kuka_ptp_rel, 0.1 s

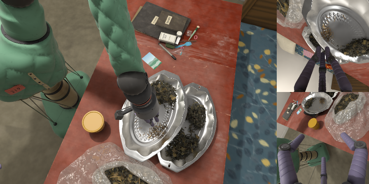R joints 10 28 21 89 38 54 52, 540 -83 253, -1 77 -64, 100 3 3, 102. L joints 21 29 9 100 121 -21 -48, 581 399 180, 35 14 -93, -90 -22 -37, 14. Torso joints 255. Camera 664 286 805, -31 18 -93, 47 88 1

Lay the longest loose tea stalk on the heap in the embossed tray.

END
